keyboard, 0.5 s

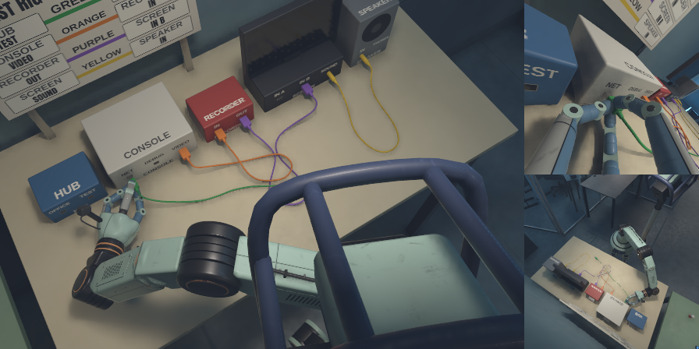R -333 1071 472, 12 22 97, 99 -13 -9, 5, tips 0 -6 143, 12 4 145, -13 4 146. Base. Camera 1113, -2 90 43, 100 2 0

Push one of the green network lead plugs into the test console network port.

> a1 f1 w3 x5 middle 1 1 -1
